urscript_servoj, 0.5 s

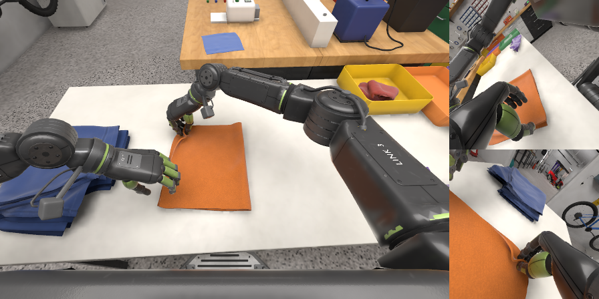R joints 78 2 -88 59 105 -55 -45, 506 139 21, 0 4 -100, -5 100 4, 1, tips 15 37 126, 22 54 126, 4 52 127, -13 48 121, -28 49 109. L joints 69 78 -79 140 99 -49 -29, 275 159 77, 1 -8 -100, -12 99 -8, 44, tips 15 -17 124, 21 -76 125, 4 -77 125, -13 -77 121, -28 -79 110. Torso joints 349. Base. Head 0 55. Camera 94 2 507, 57 0 -82, 0 -100 0
servoj([1.3603, 0.0319, -1.5344, 1.0293, 1.8409, -0.9518, -0.7939]) # right
rq_move(252) # right
set_thumb([0.015, 0.037, 0.126]) # right
set_index([0.022, 0.054, 0.126]) # right
set_middle([0.004, 0.052, 0.127]) # right
set_ring([-0.013, 0.048, 0.121]) # right
set_little([-0.028, 0.049, 0.109]) # right
servoj([1.2100, 1.3696, -1.3796, 2.4473, 1.7327, -0.8569, -0.5109]) # left
rq_move(138) # left
set_thumb([0.015, -0.017, 0.124]) # left
set_index([0.021, -0.076, 0.125]) # left
set_middle([0.004, -0.077, 0.125]) # left
set_ring([-0.013, -0.077, 0.121]) # left
set_little([-0.028, -0.079, 0.110]) # left
set_torso([0.349])
set_base([0.000, 0.000, 0.0000])
set_head([-0.0012, 0.9614])

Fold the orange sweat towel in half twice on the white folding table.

servoj([1.3672, 0.0290, -1.5297, 1.0275, 1.8412, -0.9598, -0.7895]) # right
rq_move(255) # right
set_thumb([0.016, 0.056, 0.120]) # right
set_index([0.020, 0.043, 0.122]) # right
set_middle([0.005, 0.045, 0.123]) # right
set_ring([-0.013, 0.047, 0.121]) # right
